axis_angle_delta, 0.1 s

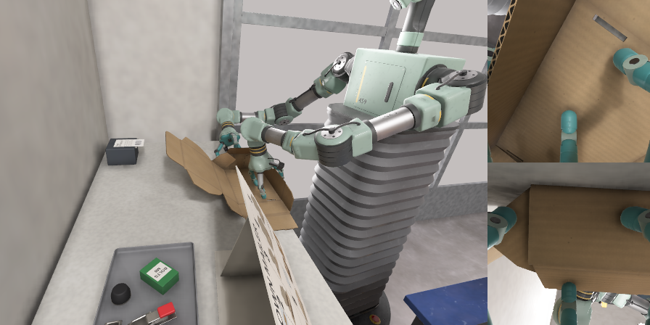R 480 -296 59, 15 88 -45, -85 34 39, 105, tips 0 -60 147, 52 30 146, -53 31 147. L 418 -92 25, -29 4 -95, 56 82 -14, 87, tips 0 53 147, 49 -28 146, -39 -22 146. Base. Camera 861 666 549, -37 -82 -44, -92 37 8

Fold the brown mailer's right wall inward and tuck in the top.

right position: 2.0 -0.1 -0.8; rotation: -0.79 0.59 0.16 1.7; gripper: 10.9; thumb: 0.0 -0.2 0.0; index: 0.2 0.1 0.0; middle: -0.1 -0.1 0.0
left position: -0.1 0.1 -0.8; rotation: -0.44 0.90 -0.08 1.3; gripper: 8.8; thumb: 0.0 0.0 0.1; index: -0.2 0.1 0.0; middle: -0.4 -0.3 0.1
base: 0.0 0.0 0.0
